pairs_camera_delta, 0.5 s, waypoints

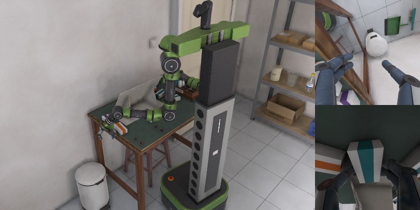R 30 -110 2570, -21 94 28, 80 33 -50, 49, tips 0 -32 145, 12 33 147, -12 33 147. L -357 228 2083, -12 75 65, -94 13 -32, 65, tips 0 42 146, 12 -40 146, -12 -40 147. Base. Camera 2168, 0 -83 -55

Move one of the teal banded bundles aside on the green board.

R: position x=+62 y=-24 z=-55 rotation rx=+2.3 ry=-12.7 rz=-12.7 grip=-15 thumb thumb_x=+0 thumb_y=+28 thumb_z=-9 index index_x=+0 index_y=-24 index_z=-6 middle middle_x=+0 middle_y=-24 middle_z=-6 | L: position x=+0 y=+0 z=+0 rotation rx=+0.1 ry=+0.0 rz=+0.0 grip=+1 thumb thumb_x=+0 thumb_y=+0 thumb_z=+0 index index_x=+0 index_y=+0 index_z=+0 | base forward=+0 left=+0 turn_left=+0.0
